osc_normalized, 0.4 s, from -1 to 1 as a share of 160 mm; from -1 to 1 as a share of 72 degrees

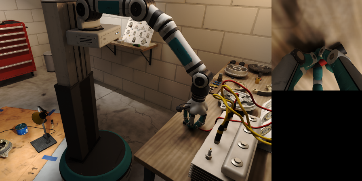R 698 -222 18, 0 0 -100, 25 97 0, 20, tips 0 -4 144, 9 -4 149, 11 23 144, -12 20 145, -10 -3 145. Base. Camera 628 -977 586, -25 84 -48, 96 29 2

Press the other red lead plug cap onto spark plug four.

[0.000, 0.002, 0.037, 0.000, 0.000, 0.000, 0.94, 0.000, 0.000, 0.000, 0.000, 0.000, 0.000, 0.013, -0.014, -0.002, 0.003, -0.006, -0.010, 0.008, 0.002, -0.014, 0.000, 0.000, 0.000]
